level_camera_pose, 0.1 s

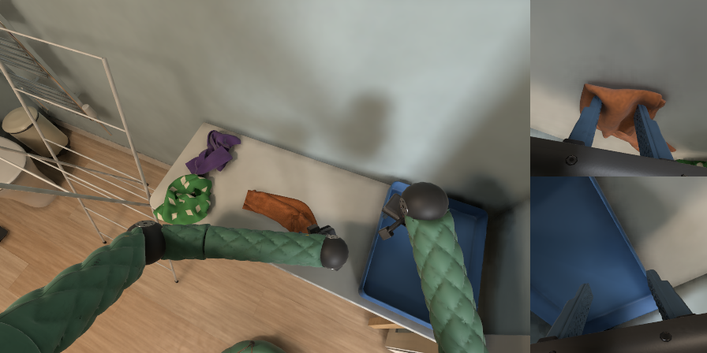R 312 768 262, 11 99 13, -74 0 67, 66. L 71 931 293, -22 82 52, -93 -1 -38, 39. Base. Camera 953, -7 87 49, 100 8 0
R578692316511599513426500567066 L518733323478582552407499462039 B500500500

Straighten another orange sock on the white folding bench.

L517734324478583552407500462029
